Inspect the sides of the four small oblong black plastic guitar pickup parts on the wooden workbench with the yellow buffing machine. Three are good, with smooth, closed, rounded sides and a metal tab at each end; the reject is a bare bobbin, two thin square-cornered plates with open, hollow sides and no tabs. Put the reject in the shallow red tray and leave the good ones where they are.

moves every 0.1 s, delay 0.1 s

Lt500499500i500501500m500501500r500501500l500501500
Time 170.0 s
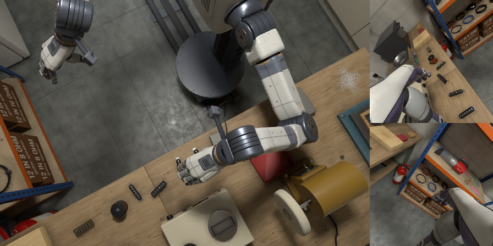C582 R418686318500600500413500451096t515488623i521606624m504606625r487607622l472604602e435657412 L511699253500600500587500549096t515512623i521394624m504394625r487393622l472396602e591706276

L499504499500503500500t500497501i500502501r500502500l500501501
L498512498500508500500t500490503i500505502m500504501r500504500l500503502
L497520496500512500500t500497501i500503501m500504500r500504500
L496525493500514500500t500498501m500501500r500501500l500499500
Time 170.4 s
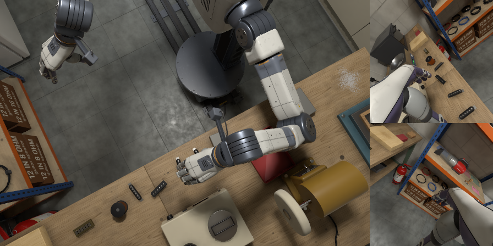C582 R418686318500600500413500451096t515488623i521606624m504606625r487607622l472604602e435657412 L510705251500600500593500537092t515506625i521400626m504398626r488398622l472399604e590711277

L494527492500516500500t500500499i500502499m500504499r500504500l500503501
L492527492500516500500t500497500i500500499m500504500r500504500l500503502
L490526491500517500500t500497500i500499499m500505500r500505500l500504502
L488525489500518500500i500498498m500505500r500505500l500502501
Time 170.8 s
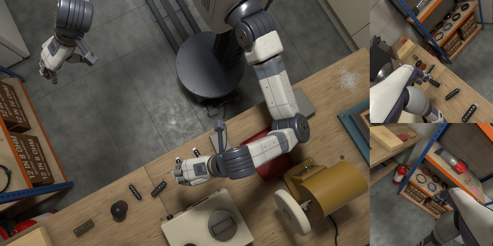C582 R418686318500600500413500451096t515488623i521606624m504606625r487607622l472604602e435657412 L507715248500600500599500517087t515505624i521405627m504401625r488401622l472402606e589716278

L487523489500518500500i500502498m500505500r500505500l500503501
L486522488500518500500t500503500i500496499m500499500r500502500l500501500
L484522488500518501500t500492501i500498499m500502500r500501500l500501500
L484520487500518501500t500496499i500500499m500505500r500505500l500504502
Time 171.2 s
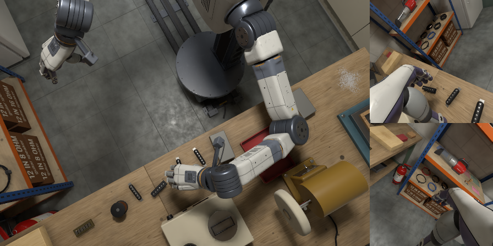C582 R418686318500600500413500451096t515488623i521606624m504606625r487607622l472604602e435657412 L501724243500600500599500490086t515504625i521403626m504404625r488405622l472405607e586713276

L483519486500518501500t500492499i500508499m500505500l500506503
L481518485499519500500t500495498i500508499m500505500r500505500
L479517485499519500500t500493499i500509499m500505500r500505500l501506501
L479515485500518500500t500496500i500504500m500505500r500505500
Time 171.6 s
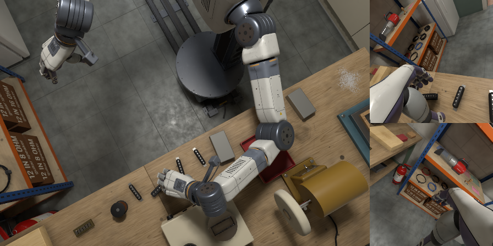C582 R418686318500600500413500451096t515488623i521606624m504606625r487607622l472604602e435657412 L494732237500600500593500463067t515494624i521412625m504411625r488412622l472412609e571716273

L479513485500517500500t500496500i500504500m500505500r500505500
L478512485499517500500t500493500i500504500m500502500
L478510486499516500500t501482499i500509500m500504500r500501500
L480509487499515500500t500493500i500504500
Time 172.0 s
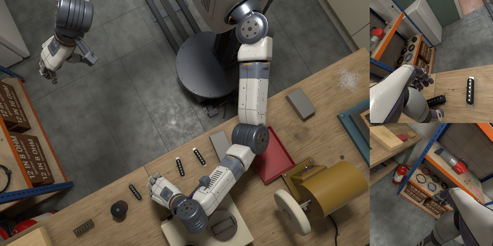C582 R418686318500600500413500451096t515488623i521606624m504606625r487607622l472604602e435657412 L483738230500600501579501439048t516481624i521421625m504416625r488416622l473414609e551715271

L483507489499515500500t500505500i500498500m500501500
L487505491500514500500
L493502495500509500500
L497500498499504500500
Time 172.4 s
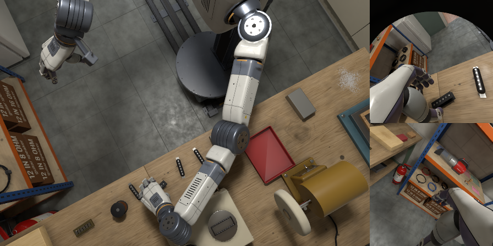C582 R418686318500600500413500451096t515488623i521606624m504606625r487607622l472604602e435657412 L479740227499600501568501427057t515489624i521417625m504417625r488416622l473414609e536707272

hold
hold
L500503500
L500513500
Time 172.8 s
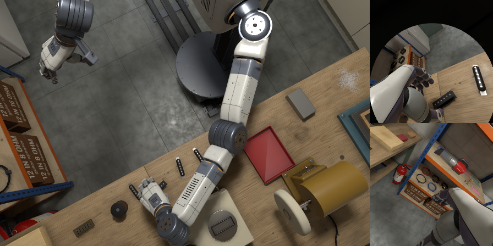C582 R418686318500600500413500451096t515488623i521606624m504606625r487607622l472604602e435657412 L479740227500600500568500427058t515490624i521417625m504417625r488416622l473414609e536707272

L499523500500501499500
L499529500
L499529500
L500524500
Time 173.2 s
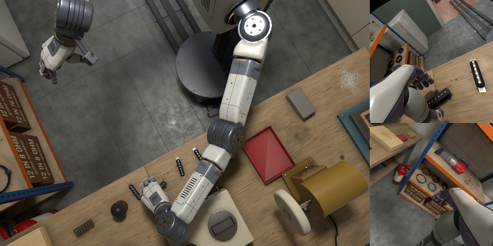C582 R418686318500600500413500451096t515488623i521606624m504606625r487607622l472604602e435657412 L479751227501600500567500426058t515490624i521417625m504417625r488416622l473414609e535711273

L500515500
L500507500
hold
hold
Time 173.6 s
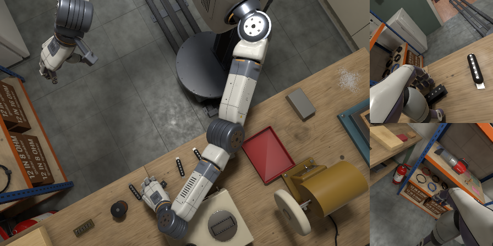C582 R418686318500600500413500451096t515488623i521606624m504606625r487607622l472604602e435657412 L478755227501600500567500426058t515490624i521417625m504417625r488416622l473414609e535712273

L500500500
Lt500493500i500506500m500506500r500506500l500506500
L500501499t500487500i500512500m500512500r500512500l500512500
Li500512500m500512500r500512500l500511500
L500501500t500489500i500512500m500512500r500512500l500511500
Lt500491500i500512500m500512500r500512500l500511500
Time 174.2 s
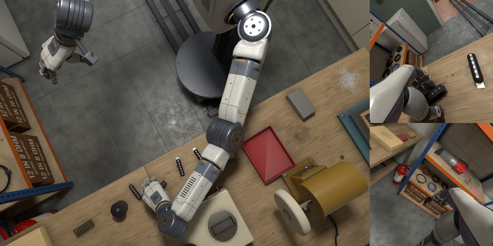C582 R418686318500600500413500451096t515488623i521606624m504606625r487607622l472604602e435657412 L478755226500600500567500426035t515478624i521429625m504428625r488428622l473426609e535712273

Lt500491500i500512500m500512500r500512500l500511500
Lt500490500i500506500m500506500r500505500l500505500
Lt500501500i500501500m500501500r500506500l500507500
Lt500494498i500503499m500501499r500501500
